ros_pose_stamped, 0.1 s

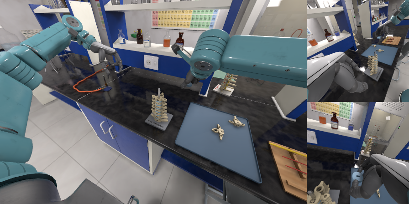R 550 55 295, 22 39 -90, 87 -49 0, 15, tips 17 25 107, 18 65 108, 6 44 66. L 501 404 324, -27 -39 -88, -82 57 0, 29, tips 15 -17 125, 15 -77 126, 6 -43 74. Base. Head 23 40. Camera 130 35 526, 71 30 -64, 40 -92 0
right_pose: {position: {x: 0.5496, y: 0.0550, z: 0.2950}, orientation: {x: -0.840, y: -0.492, z: -0.196, w: 0.115}}
right_gripper: {position: 0.0154}
right_thumb: {thumb_x: 0.0165, thumb_y: 0.0246, thumb_z: 0.1065}
right_index: {index_x: 0.0177, index_y: 0.0654, index_z: 0.1077}
right_middle: {middle_x: 0.0064, middle_y: 0.0444, middle_z: 0.0664}
left_pose: {position: {x: 0.5008, y: 0.4036, z: 0.3237}, orientation: {x: 0.448, y: -0.861, z: 0.112, w: 0.215}}
left_gripper: {position: 0.0287}
left_thumb: {thumb_x: 0.0150, thumb_y: -0.0165, thumb_z: 0.1247}
left_index: {index_x: 0.0147, index_y: -0.0772, index_z: 0.1258}
left_middle: {middle_x: 0.0064, middle_y: -0.0433, middle_z: 0.0742}
base: {forward: 0.0000, left: 0.0000, turn_left: 0.000}
head: {pan: 0.407, tilt: 0.693}

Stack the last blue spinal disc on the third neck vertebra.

right_pose: {position: {x: 0.5493, y: 0.0539, z: 0.2954}, orientation: {x: -0.840, y: -0.492, z: -0.197, w: 0.115}}
right_gripper: {position: 0.0124}
right_thumb: {thumb_x: 0.0160, thumb_y: 0.0256, thumb_z: 0.1058}
right_index: {index_x: 0.0183, index_y: 0.0617, index_z: 0.1062}
right_middle: {middle_x: 0.0065, middle_y: 0.0438, middle_z: 0.0658}
left_pose: {position: {x: 0.5004, y: 0.4025, z: 0.3242}, orientation: {x: 0.448, y: -0.861, z: 0.113, w: 0.215}}
left_gripper: {position: 0.0292}
left_thumb: {thumb_x: 0.0152, thumb_y: -0.0162, thumb_z: 0.1247}
left_index: {index_x: 0.0146, index_y: -0.0766, index_z: 0.1257}
left_middle: {middle_x: 0.0064, middle_y: -0.0433, middle_z: 0.0744}
base: {forward: -0.0120, left: 0.0427, turn_left: 0.052}
